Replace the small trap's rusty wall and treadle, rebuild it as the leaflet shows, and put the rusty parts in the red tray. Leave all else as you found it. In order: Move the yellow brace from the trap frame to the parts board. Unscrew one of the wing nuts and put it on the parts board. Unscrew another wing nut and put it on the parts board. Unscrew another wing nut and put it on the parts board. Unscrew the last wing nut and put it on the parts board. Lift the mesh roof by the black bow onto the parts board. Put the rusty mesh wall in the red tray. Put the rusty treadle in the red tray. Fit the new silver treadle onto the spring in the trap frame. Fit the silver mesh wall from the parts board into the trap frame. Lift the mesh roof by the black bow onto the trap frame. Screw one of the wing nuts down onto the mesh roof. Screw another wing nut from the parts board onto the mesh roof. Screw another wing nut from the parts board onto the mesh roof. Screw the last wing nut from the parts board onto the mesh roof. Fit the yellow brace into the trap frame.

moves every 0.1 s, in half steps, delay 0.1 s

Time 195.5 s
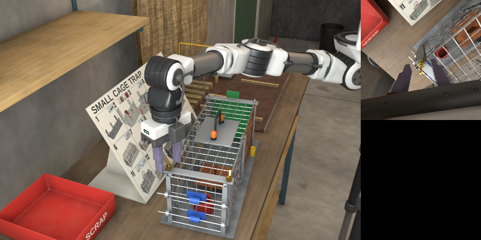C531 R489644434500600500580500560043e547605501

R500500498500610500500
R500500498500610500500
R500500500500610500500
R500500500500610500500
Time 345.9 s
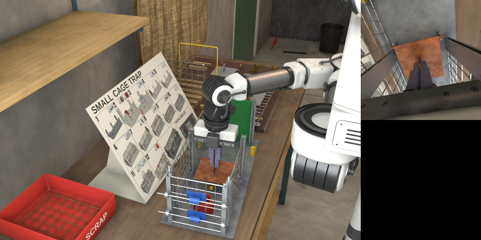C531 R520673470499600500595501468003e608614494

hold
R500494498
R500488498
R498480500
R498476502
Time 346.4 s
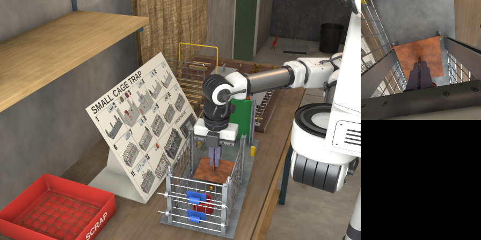C531 R520672470499600500595501468003e608614494

R500472500
R500466500
R500460500
R500456500
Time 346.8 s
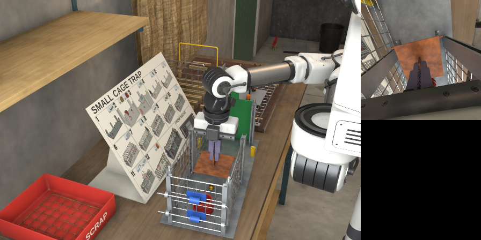C531 R520666470499600500595501468003e608611493

R500444500
R502432500
R502424500
R502424498e497460488
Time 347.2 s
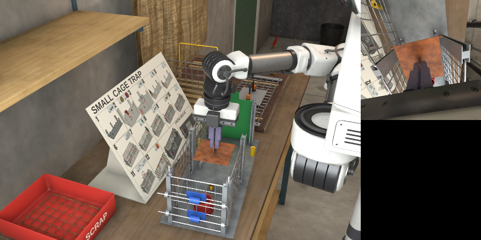C531 R520654470499600500595501468003e608606492

R500424498
R498424498
R491426493
R478436482
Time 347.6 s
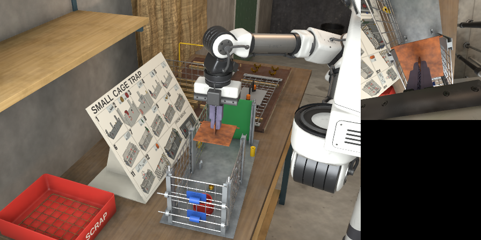C531 R520639470499600500595501468003e607599490

R462456468
R449478455500502502500e437476513
R442496448500502504500e426494522
R442504446500502504500
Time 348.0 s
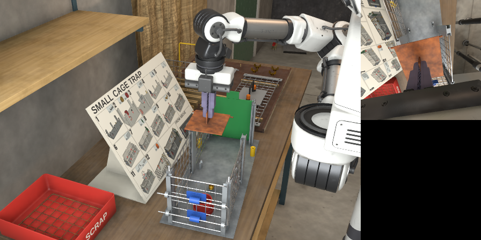C531 R513629464499600500595501468003e598591491

R444504446500502504500
R446504446502504504500e424488508
R444502448e415502511
R440502448500502504500
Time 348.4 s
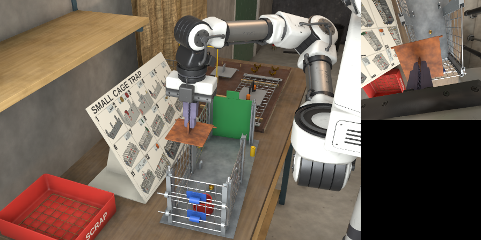C531 R501630453496600502594504466003e582589493

R442502450500502504500e414506505
R446502450501502506500e414508503
R444504452500502504500e415510499
R444504452502502504500e413512491
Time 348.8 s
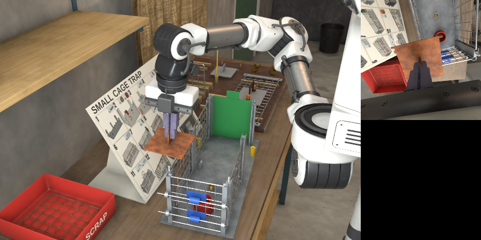C531 R490630443494600502593507464003e564590495

R444504448502502504500
R442508448500502504500
R439514454500502504500e427500478
R436520465500502504500e420528485
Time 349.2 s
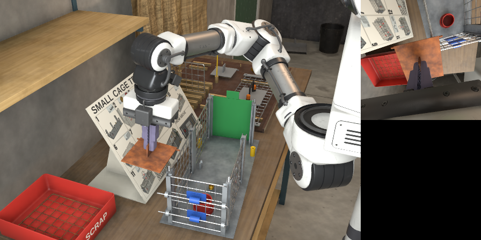C531 R478632433492600504593509463003e547590492

R433528477500502504500
R432534485500502504500
R433536493503502506500e452518485
R433536495
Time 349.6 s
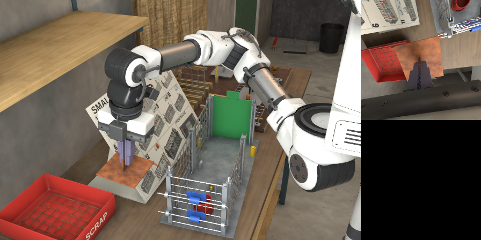C531 R464637427490599504592511462003e533594488

R431538497500502504500
R432538499500502504500
R432538501503502506500
R434538499
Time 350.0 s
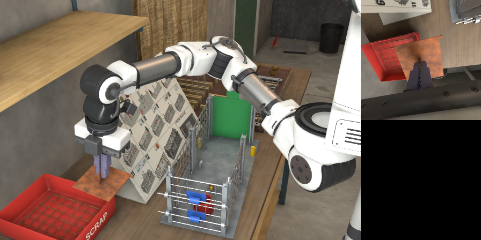C531 R450645427488599505591513460003e523598485

R433540497500502504500
R434542499500502504500
R438546505500500500500
R447552508497500494500
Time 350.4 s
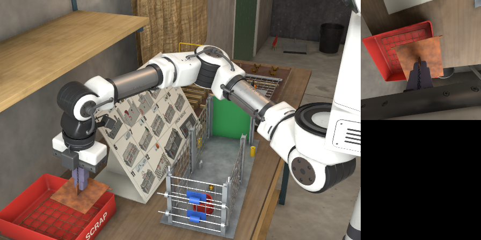C531 R436653426485599507590516459003e514602480

R461562510495500490500
R475570509493500489500
R489568505493500487500
R498562502495500487500
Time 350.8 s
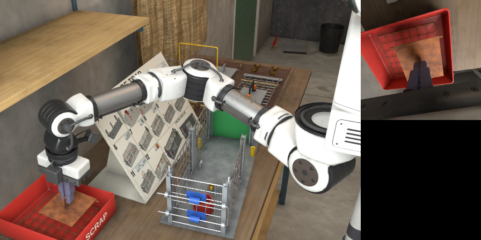C531 R428666428492600503591509459003e508610476

R502548500497500490500
R502534500497500492500
R502516498
hold
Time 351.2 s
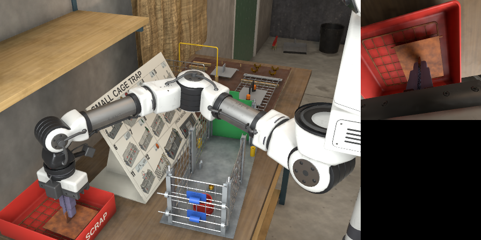C531 R427676428499600500591501459003e505616475

hold
hold
R500500500
R500504500
R500506500
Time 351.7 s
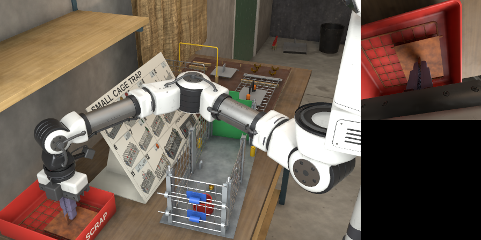C531 R428677428500600500591500459003e505617475

R500506500
R500506500
R500506500
R500506500
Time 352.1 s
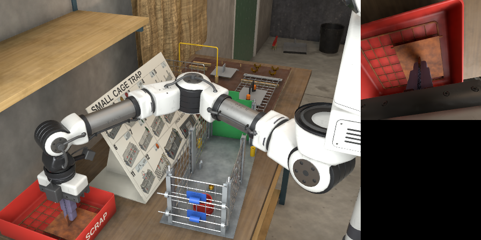C531 R428678428500600500591500459003e505617475

R500504500
R500500500
hold
hold
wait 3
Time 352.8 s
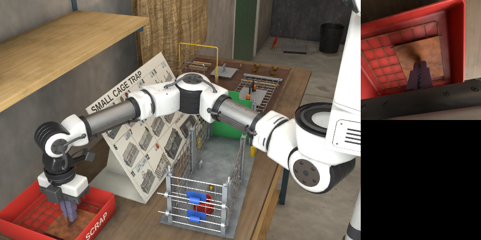C531 R428679428500600500591500459003e505618475

R500500500500500500527
hold
hold
hold
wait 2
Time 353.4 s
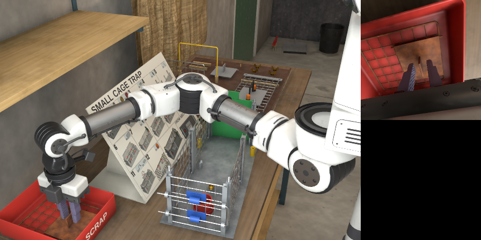C531 R428679428500600500591500459030e505618475

hold
hold
R500480500500500504500
R502458500503500510500
R512430497505500513500
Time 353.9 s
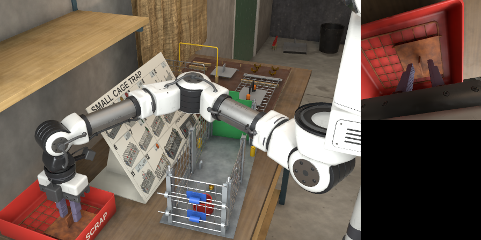C531 R427677428498600500591502459030e505617475

R523418493505500513500
R541414491505498511500
R557422492505500508500
R568430495503500506500
